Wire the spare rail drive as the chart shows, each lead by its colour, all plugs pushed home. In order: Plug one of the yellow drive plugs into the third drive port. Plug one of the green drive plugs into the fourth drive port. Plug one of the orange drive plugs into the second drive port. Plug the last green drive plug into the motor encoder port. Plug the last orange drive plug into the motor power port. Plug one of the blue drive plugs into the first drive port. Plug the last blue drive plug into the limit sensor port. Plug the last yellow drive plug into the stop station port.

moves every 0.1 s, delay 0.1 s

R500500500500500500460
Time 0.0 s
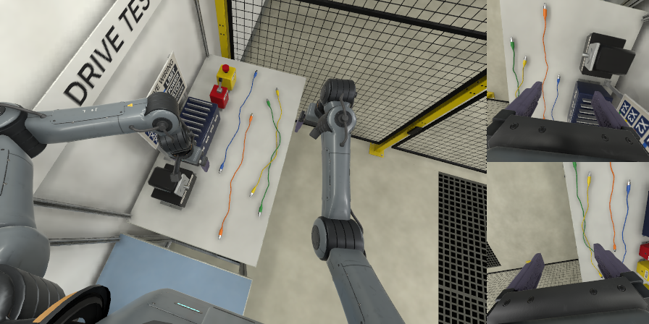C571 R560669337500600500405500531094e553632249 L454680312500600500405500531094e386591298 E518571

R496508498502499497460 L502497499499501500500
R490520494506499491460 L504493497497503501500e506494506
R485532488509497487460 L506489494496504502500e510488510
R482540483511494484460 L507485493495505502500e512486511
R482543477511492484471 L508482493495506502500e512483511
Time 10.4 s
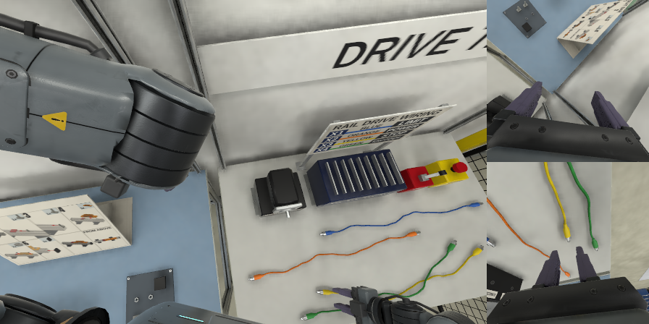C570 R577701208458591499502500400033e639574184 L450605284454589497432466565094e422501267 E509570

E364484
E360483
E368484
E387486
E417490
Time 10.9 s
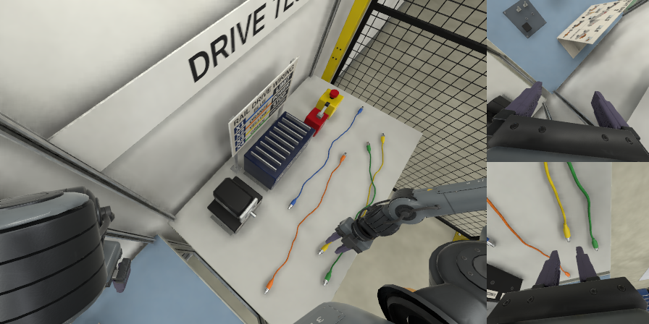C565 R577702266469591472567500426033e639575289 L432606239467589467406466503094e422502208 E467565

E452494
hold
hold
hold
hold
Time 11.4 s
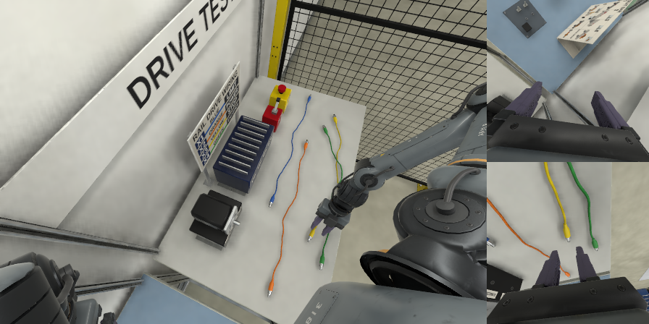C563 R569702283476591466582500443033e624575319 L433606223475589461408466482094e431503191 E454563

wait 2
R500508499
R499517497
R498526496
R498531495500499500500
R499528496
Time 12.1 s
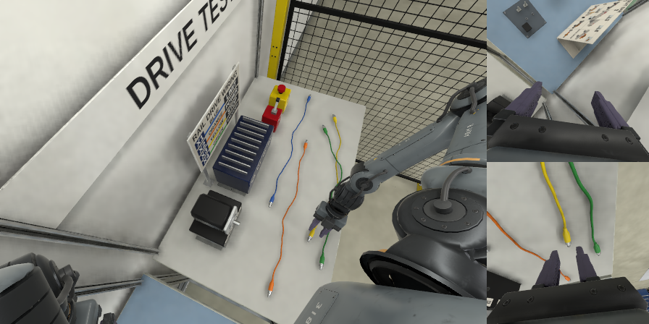C563 R568709281476591465582500443033e620581322 L434606223475589461408466482094e431503191 E454563

R500521497
R500514499500500500500
R500510500500500500468
R500506501
hold
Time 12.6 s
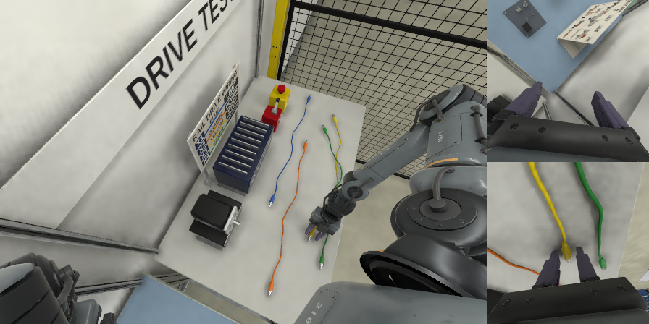C563 R568720280477591465583500444033e614591325 L433606223475589461408466482094e431503191 E454563

R500500500
hold
hold
hold
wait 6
R499494502500504500500
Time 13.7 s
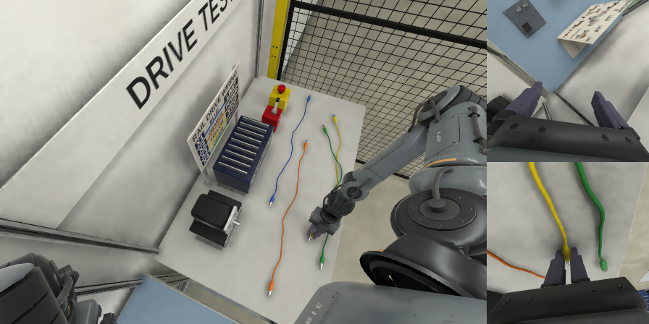C563 R568721280477591465583500444015e614591325 L433606223475589461408466482094e431503191 E454563

R498487506500509500500
R496479515500515500500
R492473525500520501500
R488471539500524500500
R483472549500525500500
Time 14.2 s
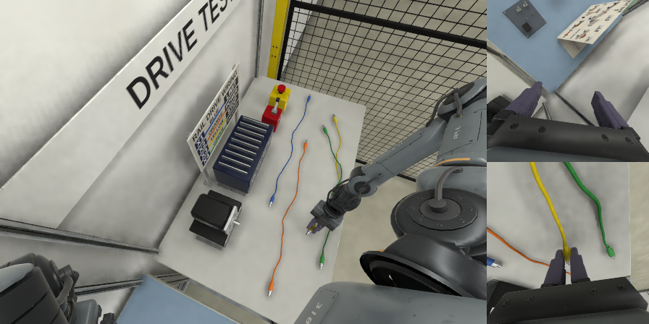C563 R566712287469591471569500427015e620582322 L433606223475589461408466482094e431503191 E454563

R480480557500525501500
R479488561500525501500
R479495564499525500500
R480499565500525500500
R480500565501525500500
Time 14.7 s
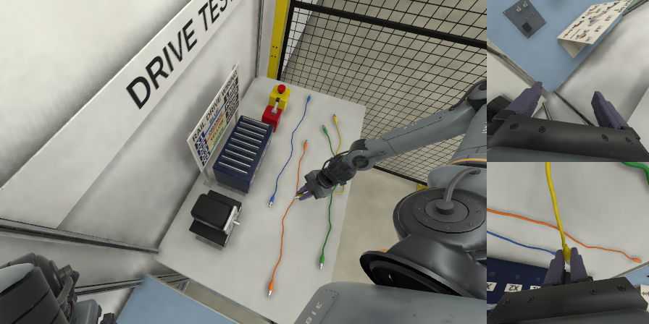C563 R555703319459590488526500404015e623575320 L434606223475589461408466482094e431503191 E454563

R480501564500526500500
R478504558500526500500
R476509549501525500500
R474513534501522500500e477516515
R475513521500517500500e478514513
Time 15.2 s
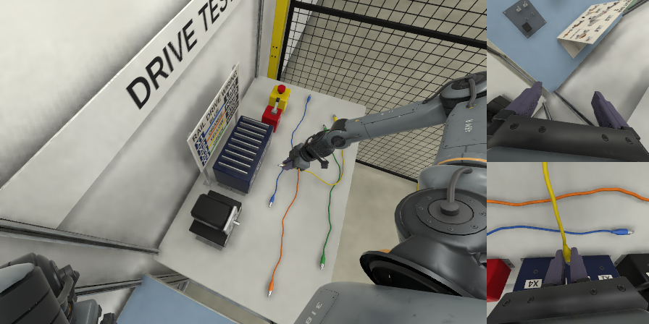C563 R544705352458590509478500403015e615582326 L434606223475589461408466482094e431503191 E454563

R481508513500510500500
R491505505500505499500
R496502502
hold
hold
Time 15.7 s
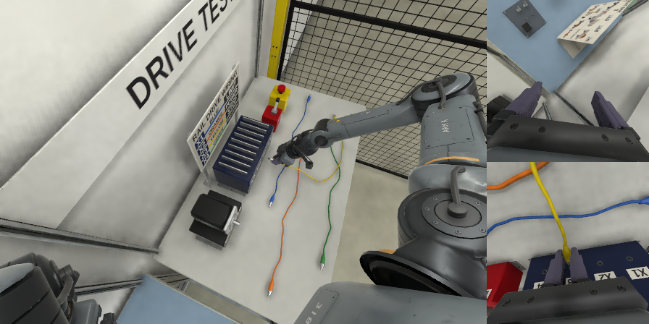C563 R535709358461591517460500408015e608587330 L433606223475589461408466482094e431503191 E454563

hold
R499500500
R497500502
R496500503
R495499503
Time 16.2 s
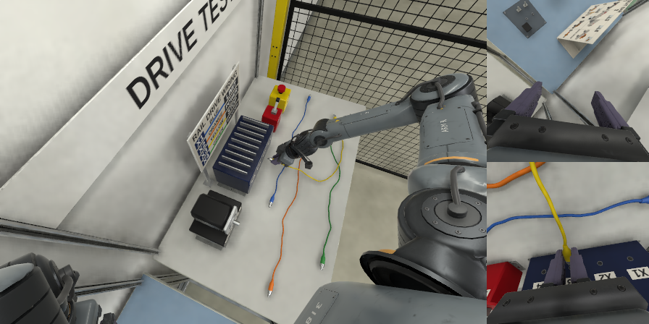C563 R534709359461590517460500408015e607588331 L433606223475589461408466482094e431503191 E454563

R495500502
R495500501
R495500501
R495500502
R495500503
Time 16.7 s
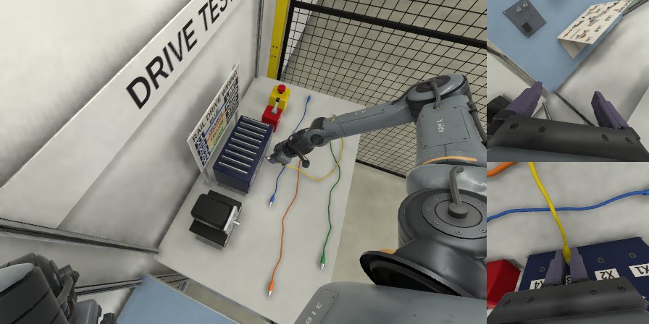C563 R532709360461591517460500408015e605589331 L433606223475589461408466482094e431503191 E454563

R495499503
R495499502
R495500502
R493500503
R493500503
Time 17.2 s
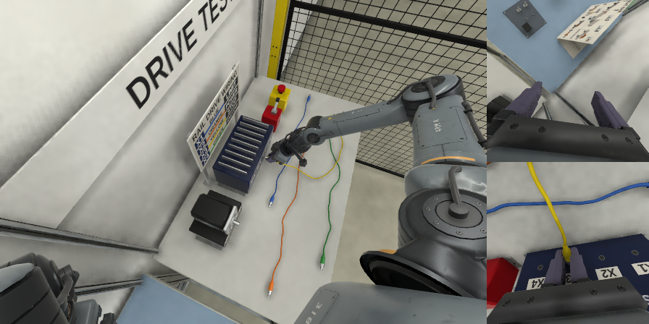C563 R529709361461591517461500408015e604589332 L434606223475589461408466482094e431503191 E454563

R492500503
R491500504
R490500504
R488499505
R486499506
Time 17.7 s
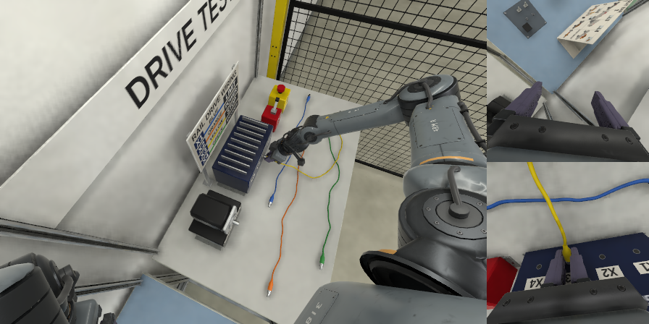C563 R528709362462591516461500408015e602590333 L434606223476589461407467482094e431502191 E454563

R487499506
R485499507
R497499501500500500500
R497499501501500502500
hold
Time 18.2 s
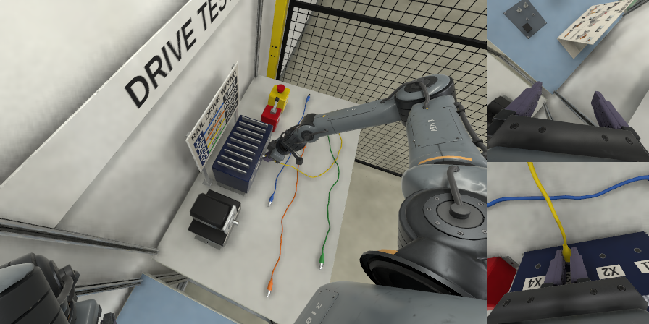C563 R527709362464592515460500408015e601590333 L434606223475589461408466482094e431502191 E454563

hold
hold
hold
R499498501501500502500
R501498499
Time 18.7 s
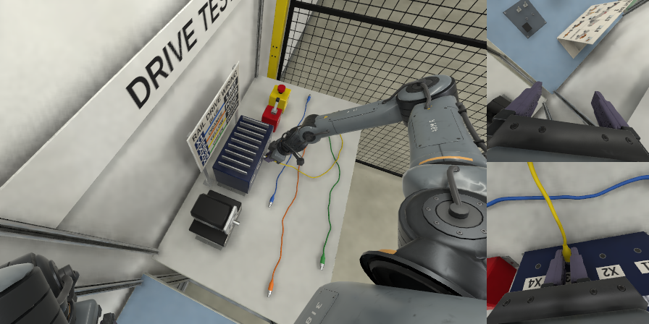C563 R527709362463591516461500408015e602590333 L434606223475589461408466482094e431502191 E454563

R502498499
hold
hold
R502499500500500501517
R501499500
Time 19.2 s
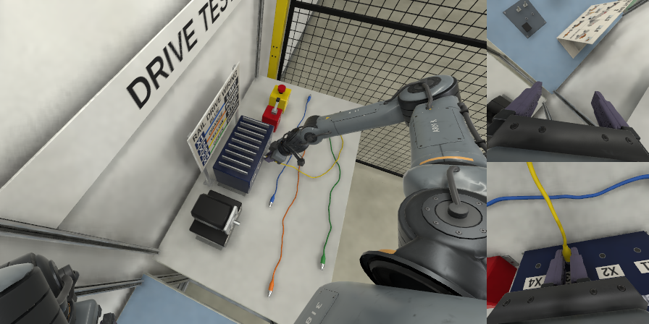C563 R527709362461591517460500408015e603590333 L433606223475589461408466482094e431503191 E454563

hold
R500499500
R499500500
R499499500
R503496499
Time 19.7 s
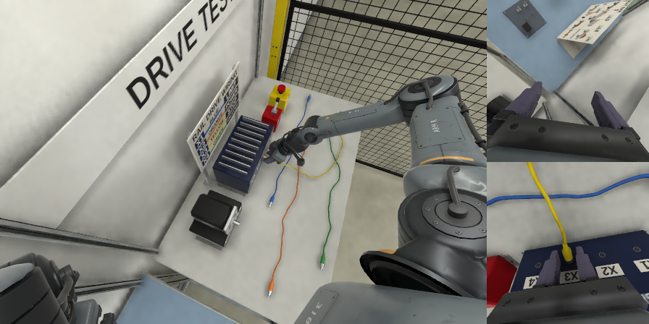C563 R527709362461590517460500408032e603590332 L433606223475589461408466482094e431503191 E454563

R508491497
R515486496500503500500
R520484497500508500500
R525489500500516500500
R527495502500523500500
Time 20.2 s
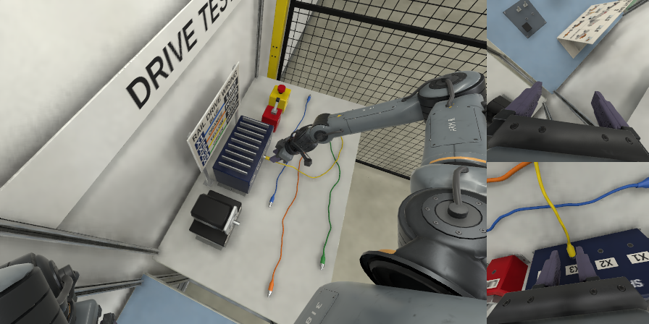C563 R535703360462590520452500412032e609585330 L434606223475589461408466482094e431503191 E454563

R528499506500527500500
R529501511500529500500
R529502517499530500500
R529503521499530500500
R530503523500530500500
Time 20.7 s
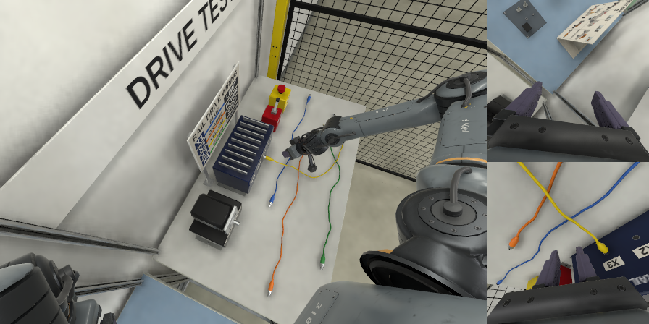C563 R551703367478591536413499450032e615582327 L433606223475589461408466482094e431503191 E454563

R531503523500530500500
R531502522500530499500
R530501522500530499500
R528501521500529500500
R527502519500527500500
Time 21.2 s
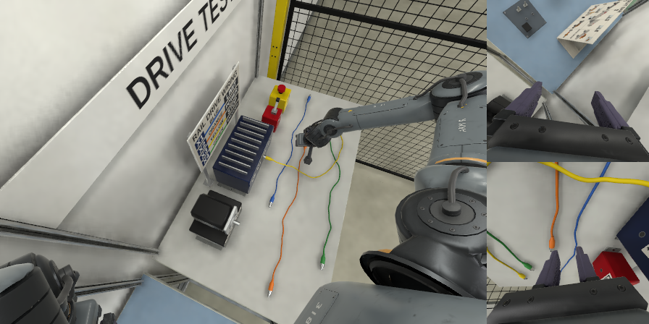C563 R568704379502591542400499506032e613583327 L433606223475589461408466482094e431503191 E454563

R520501514500520500500
R512501508500513500500
R506501504
R502500501
R500500500500500499500
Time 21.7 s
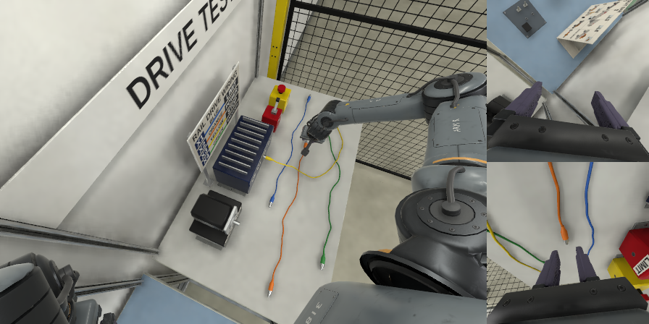C563 R576704384513591540405499532032e611585329 L433606223475589461408466482094e431503191 E454563

R500500500
R499500500500500500500
R500501500
R501507501e495501503
R502515502
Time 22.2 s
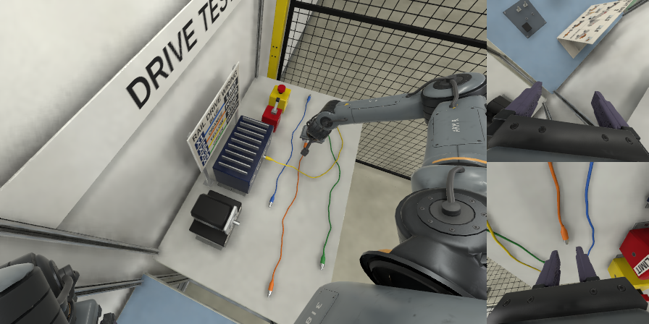C563 R576705385514591540405500533032e610585329 L434606223475589461408466482094e431503191 E454563

R501522504
R503528503
R502525502
R501518502
R501512501
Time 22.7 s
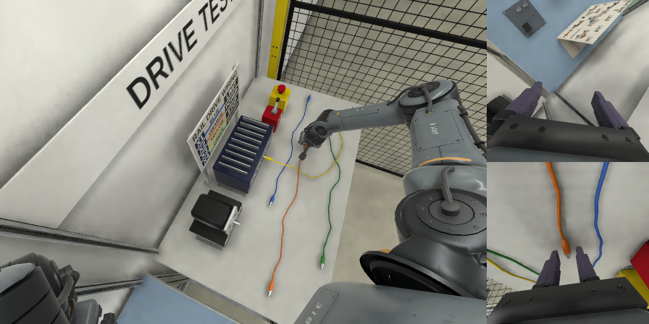C563 R577718386513591540405500532032e604592331 L433606223475589461408466482094e431503191 E454563

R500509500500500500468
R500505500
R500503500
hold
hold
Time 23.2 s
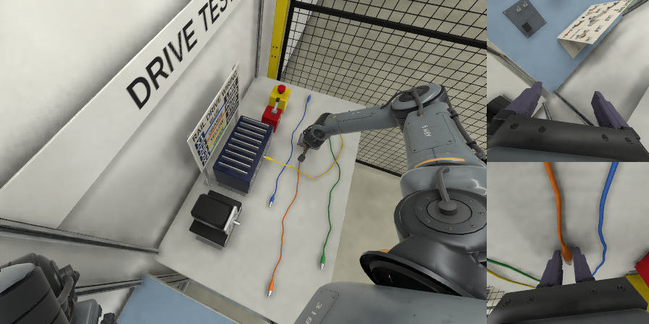C563 R577721386514591540405500533017e602595332 L433606223475589461408466482094e431503191 E454563

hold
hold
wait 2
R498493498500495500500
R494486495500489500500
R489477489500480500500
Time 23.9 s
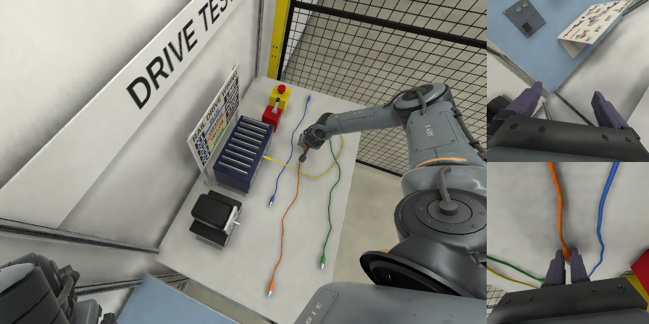C563 R576719386511591541404500527015e603594331 L433606223475589461408466482094e431503191 E454563

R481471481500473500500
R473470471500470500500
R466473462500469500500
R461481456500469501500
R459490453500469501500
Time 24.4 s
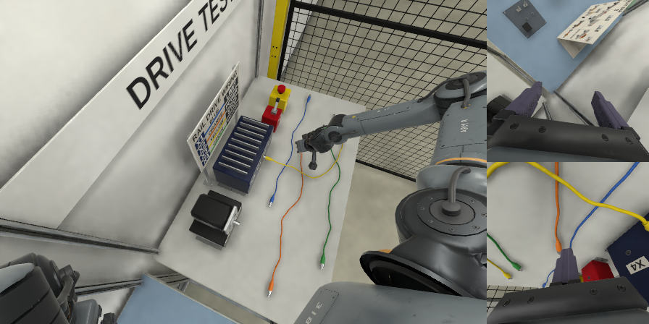C563 R562704370490591541403500475000e615582326 L433606223475589461408466482094e431503191 E454563

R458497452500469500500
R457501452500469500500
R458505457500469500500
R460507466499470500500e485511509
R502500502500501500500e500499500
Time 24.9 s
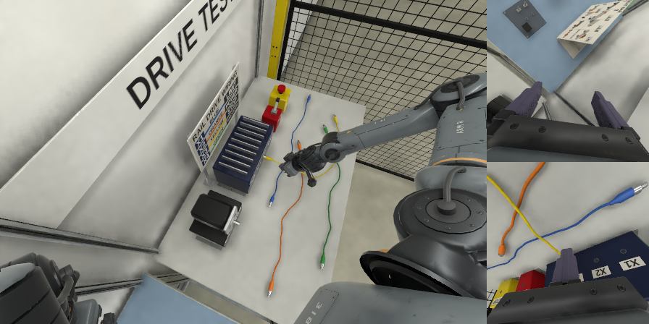C563 R539704345468591528434501424000e614584326 L434606223475589461408466482094e431503191 E454563

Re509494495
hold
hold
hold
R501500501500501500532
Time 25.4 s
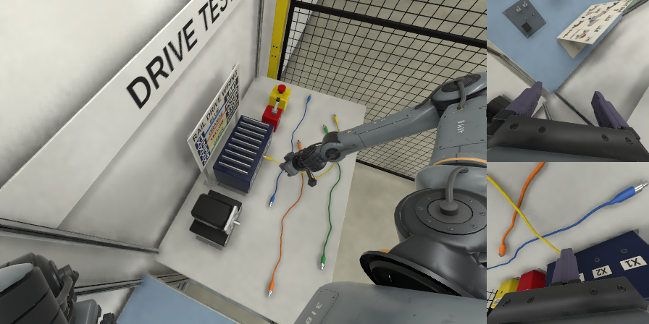C563 R541703348470591530430501429000e615583326 L433606223475589461408466482094e431502191 E454563

hold
hold
hold
hold
hold
